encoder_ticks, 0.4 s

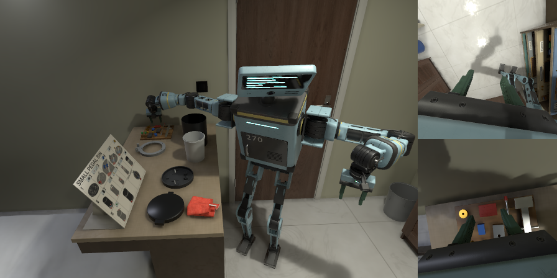R joints 118 114 -98 48 -113 83 -98, -28 -903 962, -31 -21 -93, -56 83 0, 58. L joints 115 92 -83 123 97 -99 31, 340 450 1042, 0 -1 -100, -1 -100 1, 60. Torso joints 453. Base. Camera 1257 345 1773, -74 -45 -50, -49 87 -5
3386,3350,931,2599,766,2994,936,58,3362,3091,1102,3447,3146,917,2403,60,453,0,0,2048

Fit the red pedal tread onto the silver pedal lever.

3433,3321,819,2545,803,2950,981,58,3362,3091,1102,3447,3146,917,2403,60,453,0,0,2048
